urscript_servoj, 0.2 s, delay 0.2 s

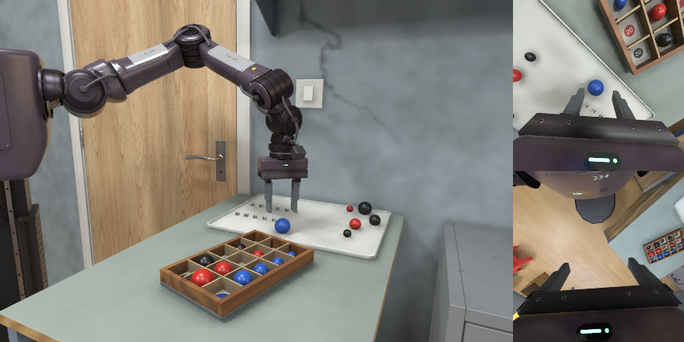R joints 158 11 -119 84 80 115 -42, 307 17 470, 0 0 -100, 0 100 0, 110. L joints 11 117 -41 90 -62 27 -109, 302 636 75, 0 0 -100, -23 -97 0, 52. Torso joints 736. Base. Camera 1013 221 336, -88 43 -21, 44 90 1
servoj([2.7550, 0.1905, -2.0771, 1.4583, 1.3997, 2.0035, -0.7397]) # right
rq_move(0) # right
servoj([0.2002, 2.0490, -0.7131, 1.5740, -1.0775, 0.4685, -1.9008]) # left
rq_move(135) # left
set_torso([0.736])
set_base([0.000, 0.000, 0.0000])

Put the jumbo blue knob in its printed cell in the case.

servoj([0.1972, 2.0315, -0.7451, 1.5568, -1.0488, 0.4588, -1.9122]) # left
set_base([0.000, 0.000, 0.0001])
